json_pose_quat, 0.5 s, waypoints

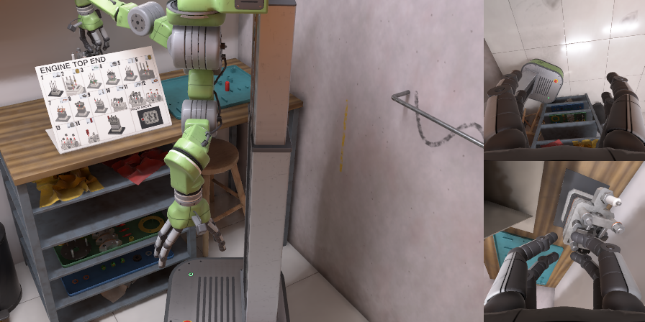R 493 -525 1038, -12 -16 -98, 79 -62 1, 19, tips 19 -17 146, 18 18 147, -18 17 147, -18 -18 146. L 96 468 924, 0 0 -100, 93 37 0, 126, tips 18 74 147, 18 -74 147, -18 -74 147, -18 74 147. Base. Camera 22 1412 1782, -4 -84 -54, -100 3 2
{"right": {"position": [0.493, -0.525, 1.038], "rotation": [0.048, 0.895, 0.435, -0.088], "gripper": 0.019, "thumb": [0.019, -0.017, 0.146], "index": [0.018, 0.018, 0.147], "middle": [-0.018, 0.017, 0.147], "ring": [-0.018, -0.018, 0.146]}, "left": {"position": [0.096, 0.468, 0.924], "rotation": [0.001, 0.560, 0.828, 0.000], "gripper": 0.126, "thumb": [0.018, 0.074, 0.147], "index": [0.018, -0.074, 0.147], "middle": [-0.018, -0.074, 0.147], "ring": [-0.018, 0.074, 0.147]}, "base": [0.000, 0.000, 0.000]}

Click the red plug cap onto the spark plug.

{"right": {"position": [0.436, -0.515, 1.038], "rotation": [0.045, 0.895, 0.434, -0.091], "thumb": [0.018, -0.017, 0.146], "index": [0.018, 0.017, 0.147]}}
